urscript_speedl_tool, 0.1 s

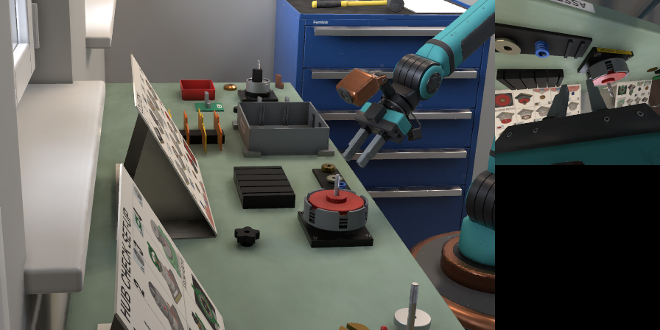R 243 569 1620, -59 68 -43, 59 -1 -81, 33. Base. Camera 676, 1 34 94, 100 -3 0

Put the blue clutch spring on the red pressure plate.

speedl(in_tool([0.077, -0.104, 0.013, 0.08, 0.01, 0.06]), a=5)
rq_move(178)
set_base([0.000, 0.000, 0.00])
